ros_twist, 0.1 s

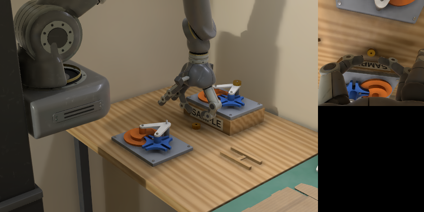R 568 78 48, 0 0 -100, -12 99 0, 37, tips 0 -31 158, 30 125 157, 0 29 160, -30 125 157. Base. Camera -360 -906 674, 57 72 -41, 78 -62 -1

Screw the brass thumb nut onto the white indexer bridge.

twist: {linear: {x: -0.001, y: 0.000, z: -0.058}, angular: {x: 0.00, y: 0.00, z: 0.00}}
gripper: {position: 0.037}
thumb: {thumb_x: 0.000, thumb_y: 0.000, thumb_z: 0.000}
index: {index_x: 0.000, index_y: 0.000, index_z: 0.000}
middle: {middle_x: 0.000, middle_y: 0.000, middle_z: 0.000}
ring: {ring_x: 0.000, ring_y: 0.000, ring_z: 0.000}
cmd_vel: {linear: {x: 0.000, y: 0.000}, angular: {z: 0.00}}
